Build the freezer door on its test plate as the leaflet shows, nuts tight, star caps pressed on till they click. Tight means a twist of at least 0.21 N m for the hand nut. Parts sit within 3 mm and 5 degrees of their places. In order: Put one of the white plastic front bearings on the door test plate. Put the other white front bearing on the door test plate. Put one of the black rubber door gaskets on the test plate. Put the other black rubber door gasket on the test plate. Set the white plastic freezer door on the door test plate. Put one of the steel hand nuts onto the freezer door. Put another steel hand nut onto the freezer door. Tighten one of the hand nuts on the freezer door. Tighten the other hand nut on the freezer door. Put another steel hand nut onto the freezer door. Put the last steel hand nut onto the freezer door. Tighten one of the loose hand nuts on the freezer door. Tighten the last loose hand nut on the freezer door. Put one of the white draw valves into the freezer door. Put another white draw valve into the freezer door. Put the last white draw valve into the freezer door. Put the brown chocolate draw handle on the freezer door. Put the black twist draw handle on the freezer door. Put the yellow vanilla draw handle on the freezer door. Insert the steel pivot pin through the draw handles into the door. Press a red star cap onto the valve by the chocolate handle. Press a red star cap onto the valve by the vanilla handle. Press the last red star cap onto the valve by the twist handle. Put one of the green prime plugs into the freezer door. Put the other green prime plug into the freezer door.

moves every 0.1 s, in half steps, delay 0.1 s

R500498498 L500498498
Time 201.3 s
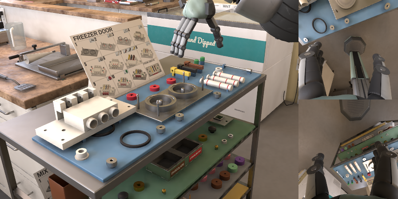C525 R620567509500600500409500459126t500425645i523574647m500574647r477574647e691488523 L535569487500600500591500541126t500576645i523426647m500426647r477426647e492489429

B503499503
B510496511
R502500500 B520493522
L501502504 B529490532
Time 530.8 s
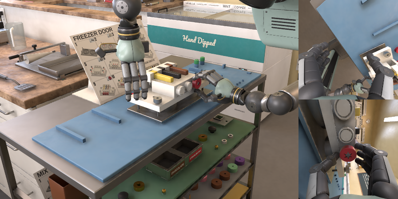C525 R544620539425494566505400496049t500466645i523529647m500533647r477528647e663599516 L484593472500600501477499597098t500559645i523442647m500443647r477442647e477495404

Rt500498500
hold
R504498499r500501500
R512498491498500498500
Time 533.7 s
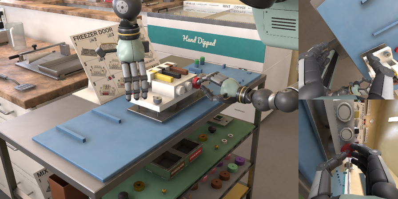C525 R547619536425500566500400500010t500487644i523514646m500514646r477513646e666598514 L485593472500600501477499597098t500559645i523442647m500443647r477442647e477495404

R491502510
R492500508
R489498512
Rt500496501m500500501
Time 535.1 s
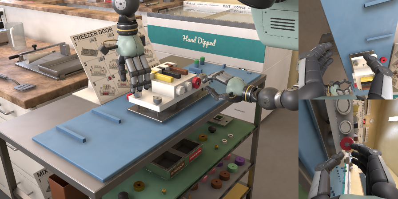C525 R555619536425500566500400500017t500481646i523515647m500516647r477514646e674595517 L483592483501600501440500580078t500549645i523453647m500453647r477453647e475493416

R578484589 L496512581502412500500t500494500i500505500m500505500r500505500e494504581
R559486604 L494510583502414498500t500493500i500505500m500505500r500505500e497510577
R540484614 L494510581502414498500t500492500e500516574
R528484613 L495510577502414500500t500497499i500505499m500505499r500505499e503516570
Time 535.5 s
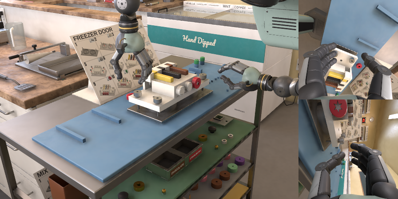C525 R573615558425500566500400500015t500483645i523515647m500516647r477514646e690582537 L482595504500600502402500519062t500542645i523463647m500462647r477463647e473495437

R522484601 L496510573502412500500i500501500m500501500r500501500e505520569
R518486584 L496508573502412498500t500498500e507522567
R513490560 L494510572504414499500t500493499i500502500m500503500r500503500e510528566
R509492541 L493510574504414499500t500486498i500507499m500507499r500507499e514526567
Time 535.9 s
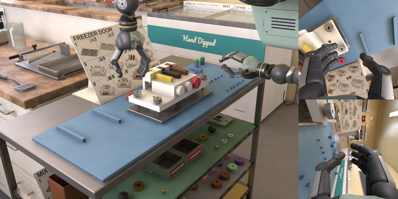C525 R577612577425500566500400500015t500483645i523515647m500516647r477514646e692575548 L481597519500600502408500462058t500540645i523465647m500464647r477465646e474499449

R507494524 L495512577503414497500t500499500i500499500m500500499r500499500e519522570
R505496515 L496514579503412497500i500497500m500497500e527514578
L495514577502412498500e530518575
L495514577504414499500e531532571
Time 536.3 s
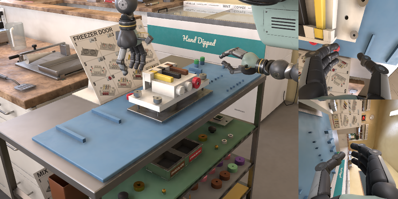C525 R578611584425500566500400500015t500483645i523515647m500516647r477514646e693572552 L480600536500600503450503413050t500534644i523466646m500467646r477466646e479503464

R501498496 L495518575504414499500e536538570
L495530569502418498500
L496550552502438498500
L497568532504460499500
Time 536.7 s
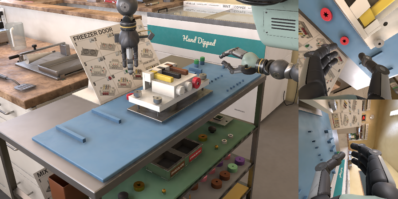C525 R579611585425500566500400500015t500483645i523515647m500516647r477514646e693572553 L479605553499600504513504401054t500536645i523464646m500465646r477464646e487511480

L497576512504482501500
L498574500
L499556496
L501536496500500500500
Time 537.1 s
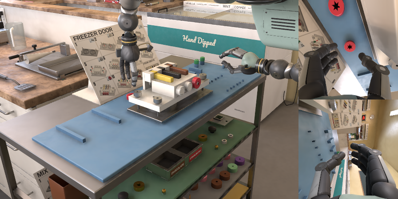C525 R579611585425500566500400500015t500483645i523515647m500516647r477514646e693572553 L478623558498600505531505405054t500537645i523464646m500465646r477464646e492525487

L501522494
L501514494
hold
hold
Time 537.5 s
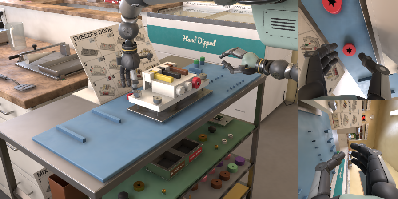C525 R579611585425500566500400500015t500483645i523515647m500516647r477514646e693572553 L478628558498600505531505405054t500537645i523464646m500465646r477464646e493527487

hold
hold
hold
R499498496 L499498496
R497498495
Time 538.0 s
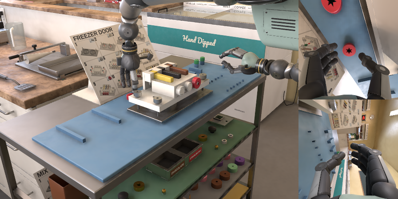C525 R579611585425500566500400500015t500483645i523515647m500516647r477514646e693572552 L478628558498600505531505405054t500537645i523464646m500465646r477464646e493527487

hold
hold
hold
L497514495
L495530493
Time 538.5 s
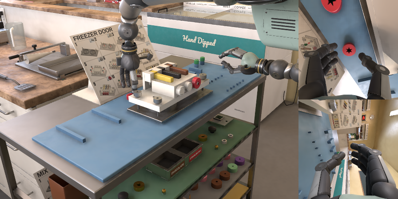C525 R578611585425500566500400500015t500483645i523515647m500516647r477514646e693573552 L478628558498600505531505405054t500537645i523464646m500465646r477464646e493528487

L497534493
L497526495502500502500
L500520498
L502512498
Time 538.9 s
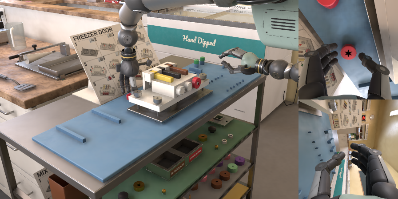C525 R578611585425500566500400500015t500483645i523515647m500516647r477514646e693573552 L477635557498600505531505405054t500537645i523464646m500465646r477464646e495532488

hold
hold
hold
Lt500499500i500501500m500502500r500502500
Lt500495500i500505500m500505500r500505500
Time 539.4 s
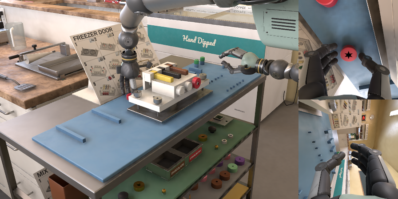C525 R578611584425500566500400500015t500483645i523515647m500516647r477514646e693573552 L477636557498600505531505405054t500536645i523464646m500465646r477465646e495532488

Lt500492500i500508500m500508500r500508500
Lt500490500i500511500m500506500r500510500
L500502498t500496500i500501500m500501500r500501500
R500498498 Lt500493499i500502500m500503500r500502500
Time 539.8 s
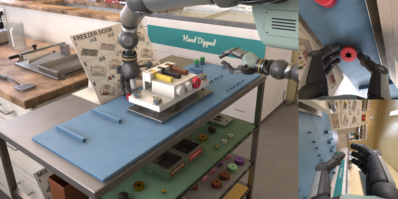C525 R578611584425500566500400500015t500483645i523515647m500516647r477514646e693573552 L477636557498600505531505405043t500532645i523472646m500471647r477472647e495532488

Lt500490498i500503499m500505499r500503499
Li500504499
Lm500505499r500504499
Lt500492499i500502500m500506499
Lm500507499
hold
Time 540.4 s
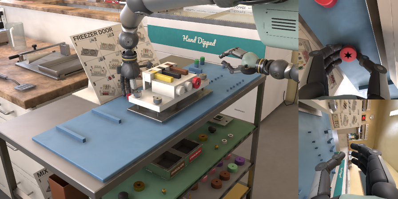C525 R578611584425500566500400500015t500483645i523515647m500516647r477514646e693573552 L477636557498600505531505405039t500528645i523477646m500472647r477477645e495532488

Li500501500r500501500
L500498498t500492498
L500478498m500508498r500501500
L499450496i500501500m500509498r500501500e484464490
L499418487506498501500t500496499i500499500m500508498r500500501e462442469
L500404473509496506500t500498500m500507499r500498501
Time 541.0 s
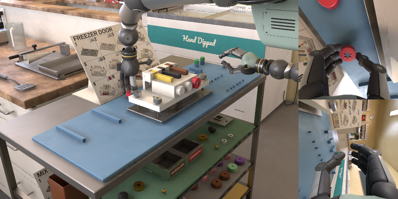C525 R578611585425500566500400500015t500483645i523515647m500516647r477514646e693572552 L477629557497600506531506405038t500527644i523477646m500471647r477478645e490525484

L494426454518492512500e432472409
L491460439525488516500t500496500m500508499r500499500e431510378
L488476434529488517500t500494499r500501500e443534370
L487480429534486522500t500493498i500501500e457532365
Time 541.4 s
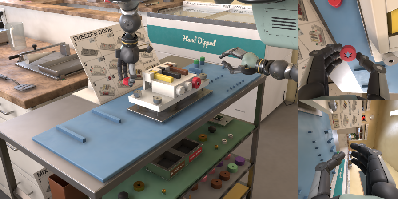C525 R578611584425500566500400500015t500483645i523515647m500516647r477514646e693572552 L475615547486597520536524410039t500528645i523476646m500472647r477476646e476524459

L487488413541482528500t500492498m500508498r500502499
L489492405545482529500i500502500m500509498
L494494419538486523500
L497498440529490517500t500492498i500502500m500510498r500501500
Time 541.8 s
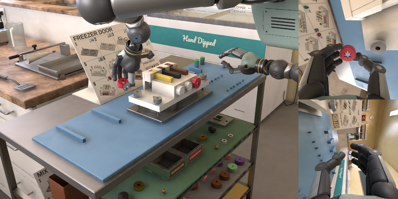C525 R578611584425500566500400500015t500483645i523515647m500516647r477514646e693572552 L472612530464582544539556427038t500527645i523477646m500471647r477478645e472530427

L496500454523490515500t500494499i500501500e516536409
L496500456521490515500t500493498e523540409
L498500456521492515500t500492498i500501500m500511497r500501500e526532412
L498498456521492515500e527526424
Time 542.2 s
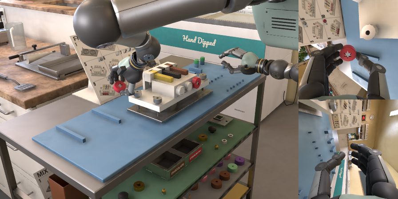C525 R578611584425500566500400500015t500483645i523515647m500516647r477514646e693572552 L470611520452568555537572442038t500527645i523478646m500471647r477479646e476537407

L498498456522492513500e528528439
L497500460522494513500e526532457
L497500458521494515500e527542469
L496500454523492517500e528548476
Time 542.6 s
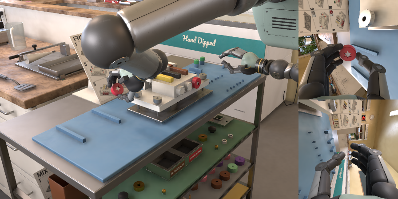C525 R578611584425500566500400500015t500483645i523515647m500516647r477514646e693572552 L469611510443555561533583456038t500527645i523478646m500471647r477480645e482543396

L501502451525490518500e530556486
L523502452528490521500e538576496
L546504449531490526500e550594505
L561508450531490526500e557596509
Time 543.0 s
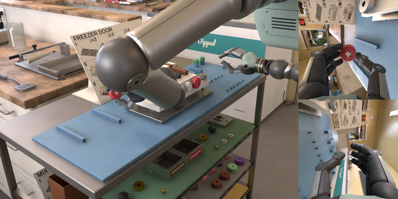C525 R578611584425500566500400500015t500483645i523515647m500516647r477514646e693572552 L471611500432535565524594475038t500527645i523478646m500472647r477480645e490557393

L573510467522492521500e572594498
L581510488513496515500e588590483
L588510493509498512500e600582475
L602510494511500513500t500494499m500509498r500499500e612576476
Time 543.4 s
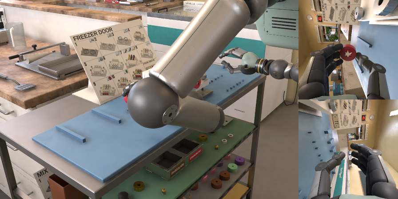C525 R578611584425500566500400500015t500483645i523515647m500516647r477514646e692572552 L487612493426517565513599489037t500527645i523478646m500472647r477480645e507575390

L616510494511500513500t500493498e623568481
L622510497511500513500m500510498e635560483
L616510504511500513500t500494498m500509498e638548486
L596512520510500510500t500493498m500510498r500501500e625538502
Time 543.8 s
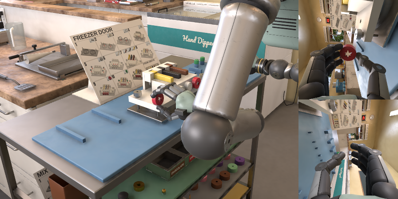C525 R578611584425500566500400500015t500483645i523515647m500516647r477514646e692572552 L508614492425507566505600496037t500527645i523478646m500472647r477479645e529586386

L575514540506500508500t500495499m500509498r500500501e607532518
L551514557505500505500e589528532
L534514567503502505500r500499500e579524540
L526510567503502503500t500494499e561522547
